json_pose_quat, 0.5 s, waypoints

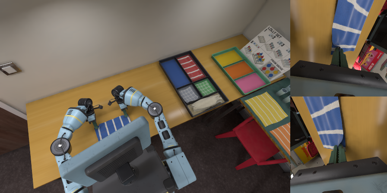R 538 -109 846, -61 0 -79, 79 1 -61, 3. L 534 122 846, -61 0 -79, -79 -1 61, 2. Base. Camera 122 -42 1943, 41 -22 -89, -40 -92 4
{"right": {"position": [0.538, -0.109, 0.846], "rotation": [0.229, -0.666, -0.672, 0.228], "gripper": 0.003}, "left": {"position": [0.534, 0.122, 0.846], "rotation": [0.229, 0.671, -0.667, -0.229], "gripper": 0.002}, "base": [0.000, 0.000, 0.000]}

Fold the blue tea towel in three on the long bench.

{"right": {"position": [0.531, -0.108, 0.850], "rotation": [0.230, -0.666, -0.672, 0.228], "gripper": 0.015}, "left": {"position": [0.528, 0.121, 0.850], "gripper": 0.015}}
